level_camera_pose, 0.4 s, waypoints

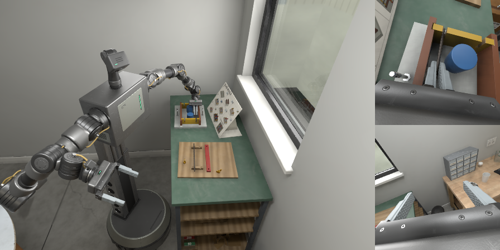R -204 673 497, 93 31 -20, -21 1 -98, 110. L 72 1173 1634, 1 73 -68, -100 -1 -3, 7. Base. Camera 1229, 0 62 78, 100 0 0
R449668374593531480479501402110 L518793659501573432400499497007 B500500500

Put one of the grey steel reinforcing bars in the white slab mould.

L518793659501573432400499497022
